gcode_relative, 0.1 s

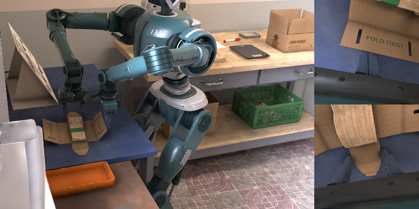R 398 -108 12, 0 0 -100, 92 -39 0, 59. L 348 74 39, 0 0 -100, -37 -93 0, 0. Base. Camera 1181 1336 888, -58 -68 -44, -78 63 6

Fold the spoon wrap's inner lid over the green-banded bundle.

T1 G91 G1 X0.0 Y0.0 Z0.0 A0.0 B0.0 C0.0 S49.2
T2 G91 G1 X5.2 Y-1.8 Z1.9 A-1.0 B-1.5 C0.0 S5.0
